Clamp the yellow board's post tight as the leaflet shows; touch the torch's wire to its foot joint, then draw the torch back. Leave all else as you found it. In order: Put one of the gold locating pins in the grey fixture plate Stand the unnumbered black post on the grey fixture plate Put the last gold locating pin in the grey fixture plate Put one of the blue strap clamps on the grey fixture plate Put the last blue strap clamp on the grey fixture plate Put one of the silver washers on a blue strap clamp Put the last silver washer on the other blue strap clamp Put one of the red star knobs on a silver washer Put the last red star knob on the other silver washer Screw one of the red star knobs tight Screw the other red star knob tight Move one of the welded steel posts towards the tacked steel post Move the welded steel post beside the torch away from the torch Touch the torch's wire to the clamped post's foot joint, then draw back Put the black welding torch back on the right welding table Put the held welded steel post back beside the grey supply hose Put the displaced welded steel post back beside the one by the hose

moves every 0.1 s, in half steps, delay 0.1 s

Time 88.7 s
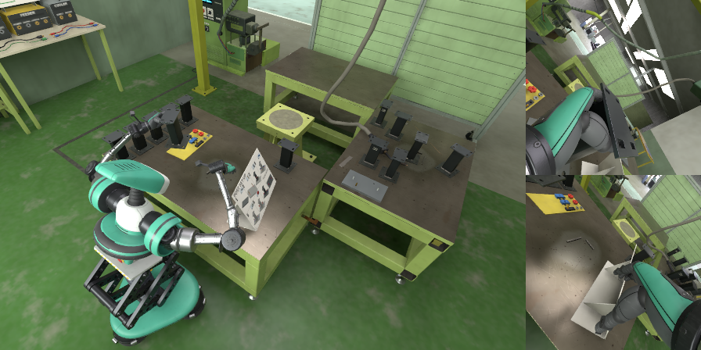C546 R464769501500600499525500597096t515488623i521606624m504606625r487607622l472604602e483769412 L384736587597483485484499401068t506496624i518413625m503411626r487410622l472396602e276798537

L510414415501548498500
L507430428501540498500
L504446445501530498500
L499466469501516498500
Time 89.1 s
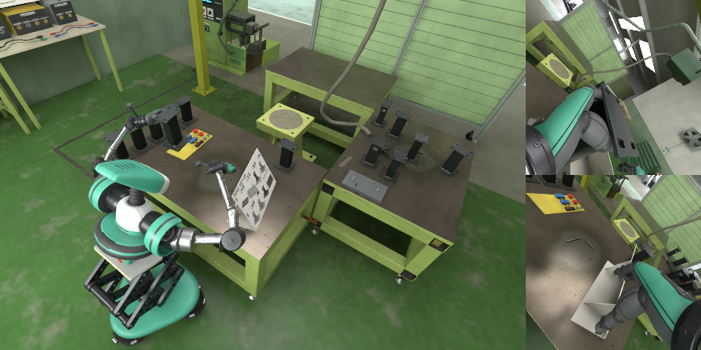C546 R464769501500600499525500597096t515488623i521606624m504606625r487607622l472604602e483769412 L386723571588483456455499411068t507496624i518413625m503412626r487411622l472396602e282796542

hold
hold
hold
hold
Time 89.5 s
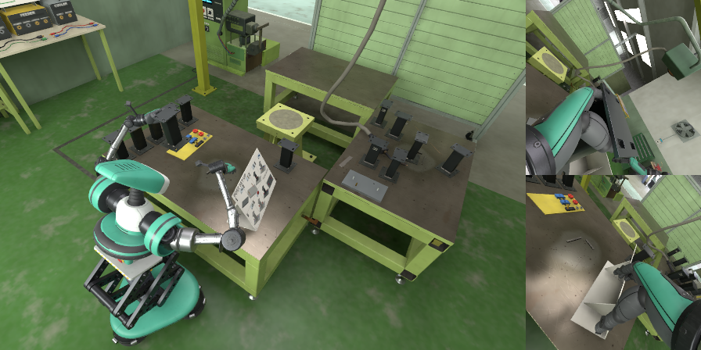C546 R464769501500600499525500597096t515488623i521606624m504606625r487607622l472604602e483769412 L386721569586483452451499413068t506496624i518413625m503412626r487410622l472396602e285796544

hold
L497488494
L497486494
L496486491
hold
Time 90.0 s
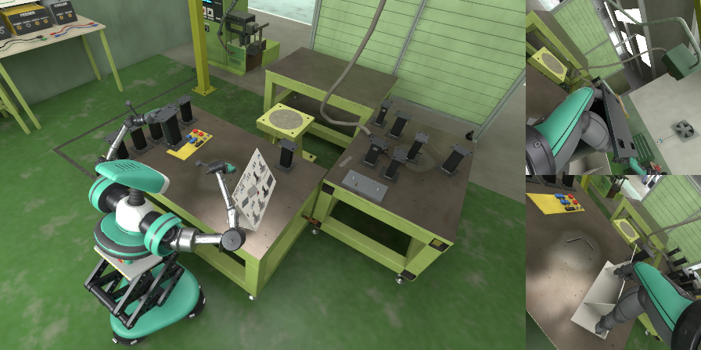C546 R464769501500600499525500597096t515488623i521606624m504606625r487607622l472604602e483769412 L386721569586483452451499413068t506496624i518413625m503412626r487410622l472396602e285796544

hold
hold
hold
B501504500
B502512500
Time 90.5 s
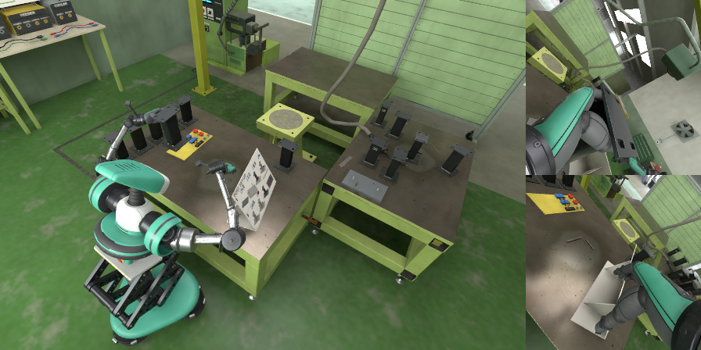C546 R464770501500600500525500597096t515488623i521606624m504606625r487607622l472604602e483769412 L386720568586483452451499413068t506496624i518413625m503412626r487410622l472396602e285796544

B503522500
B504532500
B506541500
B507549499
